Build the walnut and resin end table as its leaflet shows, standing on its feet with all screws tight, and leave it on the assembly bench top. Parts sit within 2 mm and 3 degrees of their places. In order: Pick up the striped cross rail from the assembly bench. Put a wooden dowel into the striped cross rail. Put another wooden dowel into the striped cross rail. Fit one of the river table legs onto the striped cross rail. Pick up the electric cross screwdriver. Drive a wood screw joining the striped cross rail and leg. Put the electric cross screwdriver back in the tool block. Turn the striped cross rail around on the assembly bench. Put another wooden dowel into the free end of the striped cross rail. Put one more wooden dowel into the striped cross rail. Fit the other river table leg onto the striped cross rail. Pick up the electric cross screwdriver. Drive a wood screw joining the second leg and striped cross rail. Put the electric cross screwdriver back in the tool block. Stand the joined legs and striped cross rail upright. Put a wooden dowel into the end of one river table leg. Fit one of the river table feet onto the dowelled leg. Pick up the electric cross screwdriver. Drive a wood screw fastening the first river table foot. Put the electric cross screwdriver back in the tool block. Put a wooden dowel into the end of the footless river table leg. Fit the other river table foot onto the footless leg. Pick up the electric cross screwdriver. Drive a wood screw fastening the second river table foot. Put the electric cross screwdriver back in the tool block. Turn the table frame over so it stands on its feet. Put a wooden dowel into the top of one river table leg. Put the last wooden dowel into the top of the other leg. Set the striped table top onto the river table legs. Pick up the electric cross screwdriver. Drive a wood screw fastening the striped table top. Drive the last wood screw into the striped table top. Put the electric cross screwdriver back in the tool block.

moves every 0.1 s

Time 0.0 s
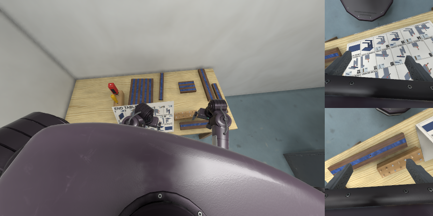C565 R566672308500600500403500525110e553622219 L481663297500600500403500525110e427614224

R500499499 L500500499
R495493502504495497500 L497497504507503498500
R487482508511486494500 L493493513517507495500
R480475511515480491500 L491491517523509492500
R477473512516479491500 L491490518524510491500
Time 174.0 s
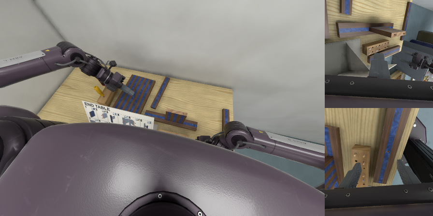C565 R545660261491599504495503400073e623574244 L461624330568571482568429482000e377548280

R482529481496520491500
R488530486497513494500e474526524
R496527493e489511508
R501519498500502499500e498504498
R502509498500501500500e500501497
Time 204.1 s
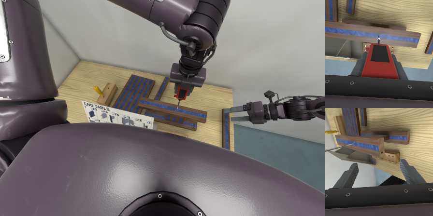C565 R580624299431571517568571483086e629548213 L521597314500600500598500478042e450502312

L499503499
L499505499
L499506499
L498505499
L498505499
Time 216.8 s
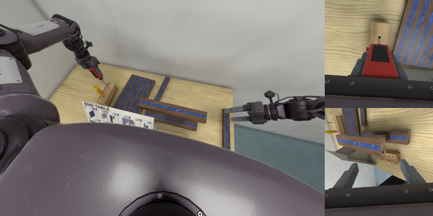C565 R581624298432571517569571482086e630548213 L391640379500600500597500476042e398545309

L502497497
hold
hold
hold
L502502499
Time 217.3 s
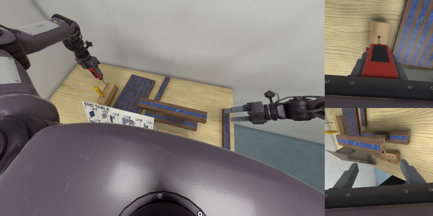C565 R581624298432571517569571482086e630548213 L392640379500600500597500476042e398545309

L503505499
L502505499
L501505499
L501506498
L500506498
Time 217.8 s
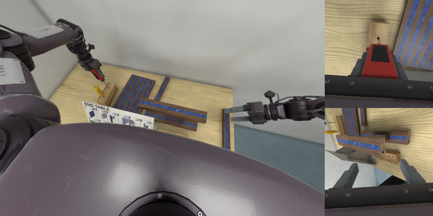C565 R581624298432571517569571482086e630548213 L392645379500600500597500476042e399546310

L500505499
L501505499
L501505498
L500504498
hold
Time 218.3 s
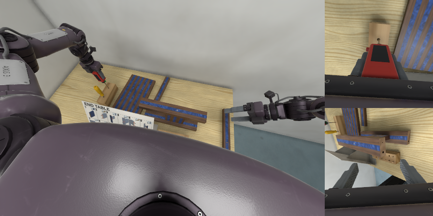C565 R581624298432571517569571482086e630548213 L392648379500600500597500476042e400548310

hold
hold
L501505498
L501511498
L501520498
L500528499
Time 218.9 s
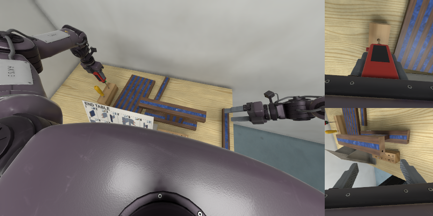C565 R581624299431570518568571483086e629548216 L391652381498600501597502476042e400550313

L500535498
L499520500
R499498497500500500500 L500510498
L500504497
L501501497
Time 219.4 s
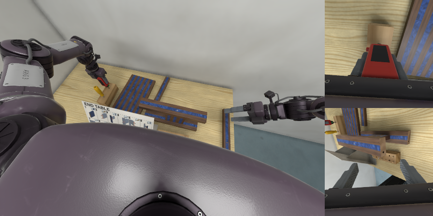C565 R581623298432571517569571482086e630548213 L392661379500600500597500476042e404556313

hold
hold
L500499499
hold
L500498498500500500520
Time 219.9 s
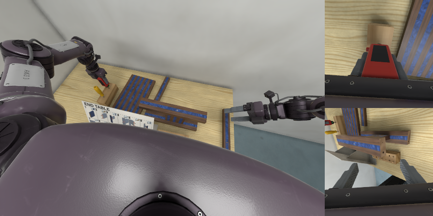C565 R581624298431571517569571482086e630548213 L392662379500600500597500476042e404556313

hold
hold
hold
hold
hold
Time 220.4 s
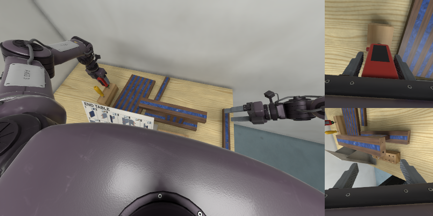C565 R581624298431571517568571482086e630548213 L392662380500600500597500476062e404556313

hold
hold
R484500504493508497506 L501480499
R467500509485517493500 L500460498
R454499511480522491500e501490536 L499447498
R449499512479525490500 L502445495500500499500
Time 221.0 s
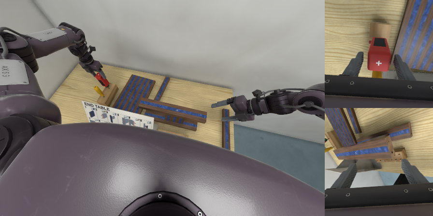C565 R565624303444581515566555449092e631547221 L392644380500600501597500476062e399548311

R447499514479527489500 L516451487498500495500
R446499512480529489500 L532463476497500490500
R446498513482530488500 L544477468496500486500
R447498513484531488500e459485585 L550488461495500484500
R447498514486532487500e447484581 L553493459495500483500e483503480
